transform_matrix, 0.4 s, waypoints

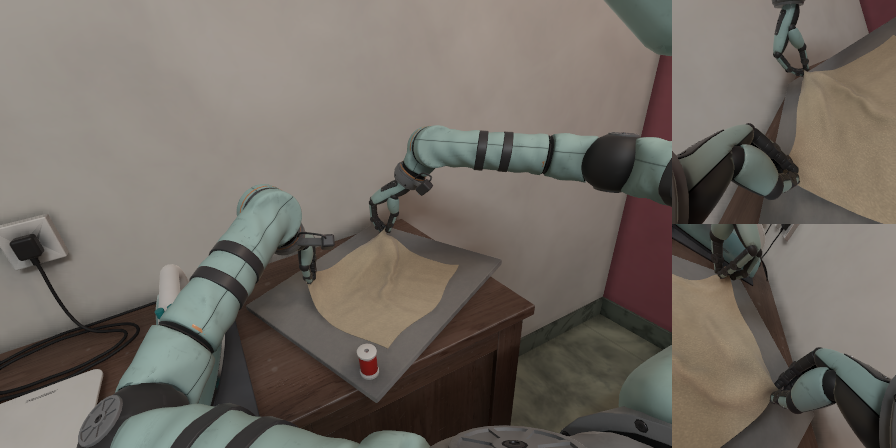R 704 -11 867, 1 1 -100, 71 70 1, 0, tips 13 36 104, 17 49 105, 4 44 106. L 632 194 867, 1 0 -100, -88 48 -1, 0, tips 12 -30 103, 17 -37 104, 3 -39 104. Camera 85 315 1240, 85 -29 -44, -39 -91 -14
right matrix: -0.703 0.711 0.008 0.704 0.711 0.703 0.006 -0.011 -0.001 0.010 -1.000 0.867; gripper: 0.000; thumb: 0.013 0.036 0.104; index: 0.017 0.049 0.105; middle: 0.004 0.044 0.106
left matrix: -0.478 -0.878 0.008 0.632 -0.878 0.478 0.001 0.194 -0.004 -0.006 -1.000 0.867; gripper: 0.000; thumb: 0.012 -0.030 0.103; index: 0.017 -0.037 0.104; middle: 0.003 -0.039 0.104

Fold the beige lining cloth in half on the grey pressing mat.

right matrix: -0.702 0.710 0.054 0.669 0.712 0.702 0.025 -0.027 -0.021 0.056 -0.998 0.876; thumb: 0.013 0.043 0.102; index: 0.018 0.047 0.104; middle: 0.004 0.041 0.104
left matrix: -0.476 -0.877 0.062 0.586 -0.878 0.478 0.025 0.173 -0.052 -0.043 -0.998 0.877; thumb: 0.013 -0.034 0.102; index: 0.017 -0.035 0.102; middle: 0.004 -0.038 0.104
